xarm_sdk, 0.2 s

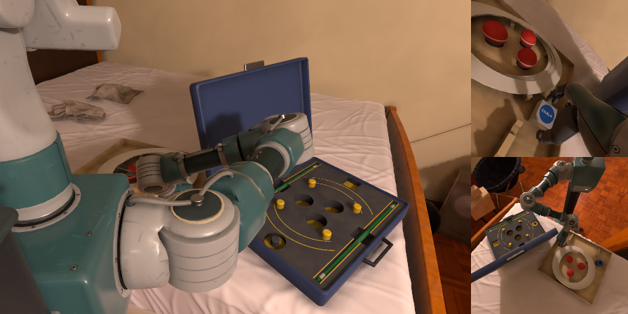R 485 -80 33, 0 0 -100, 92 -39 0, 66, tips 15 6 124, 23 87 126, 6 88 126, -10 40 66, -22 40 59. Base. Camera -210 -178 648, 84 -9 -53, -9 -100 4
arm.set_servo_cartesian([485.5, -80.5, 32.7, -180.0, 0.0, 66.8])
arm.set_gripper_position(585)
arm.move_thumb(14.8, 6.1, 124.3)
arm.move_index(23.2, 86.6, 125.9)
arm.move_middle(6.4, 87.6, 125.5)
arm.move_ring(-10.0, 40.3, 66.0)
arm.move_little(-21.7, 39.5, 59.3)
base.move(0.0, 0.0, 0.0)

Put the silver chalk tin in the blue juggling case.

arm.set_servo_cartesian([484.4, -80.1, 29.0, -180.0, 0.0, 66.7])
arm.move_thumb(14.9, 6.1, 124.3)
arm.move_index(23.2, 86.8, 125.9)
arm.move_middle(6.4, 87.9, 125.5)
arm.move_little(-21.4, 39.5, 59.4)
base.move(0.0, 0.2, 0.0)
